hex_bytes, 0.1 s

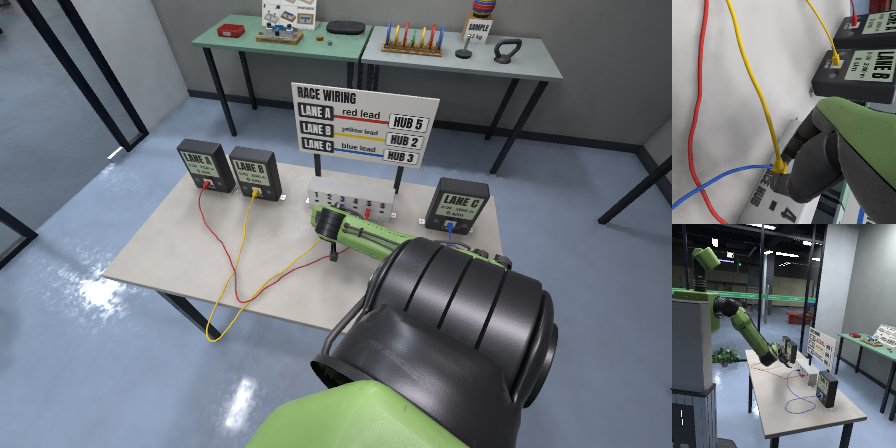R 2 674 541, 52 68 53, -84 27 48, 2, tips 15 35 124, 16 60 125, 6 45 63, -10 43 56. Base. Head -54 52. Camera 769, 0 78 62, 100 0 0

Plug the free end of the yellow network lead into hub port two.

80F86583D7447C77DAFFF80D8267F380D7E47F3800800800800800800800800800800800
